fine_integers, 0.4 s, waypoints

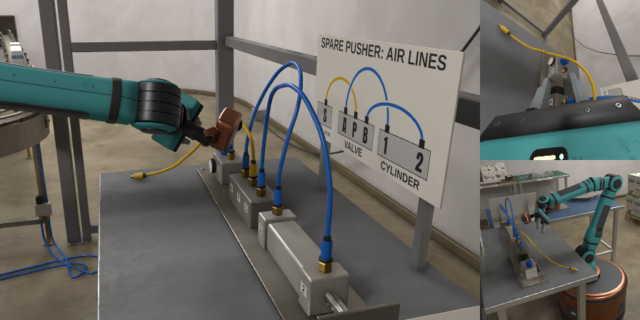R 404 280 189, 21 88 -42, 53 27 81, 38. Camera 467 -728 452, 4 95 -31, 100 -5 1
40449,27954,18854,-8725,-23947,-16083,3754

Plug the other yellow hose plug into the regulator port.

34716,32337,19994,4148,-27112,-16045,4054
